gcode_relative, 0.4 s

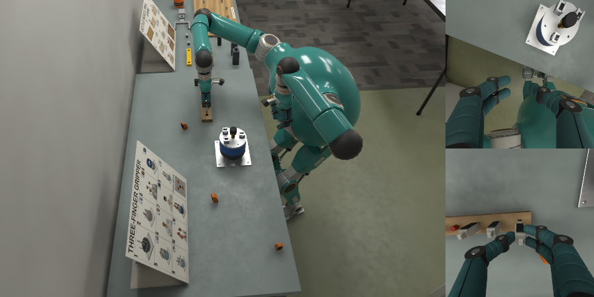R 433 -161 102, -1 0 -100, 33 94 -1, 12, tips 0 -14 144, 12 14 146, -12 15 146. L 279 200 260, 0 0 -100, 1 -100 0, 30, tips 0 24 145, 12 -23 147, -12 -23 146. Base. Camera 817 934 1153, -25 -59 -77, -92 39 0

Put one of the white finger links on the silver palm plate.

T1 G91 G1 X-1.5 Y39.2 Z23.2 A4.4 B-1.9 C0.4 S0.0
T1 M100 (thumb) 0.0 -0.8 1.1
T1 M100 (middle) 0.0 0.7 0.9
T2 G91 G1 X0.0 Y0.0 Z0.0 A0.0 B0.0 C0.0 S29.8
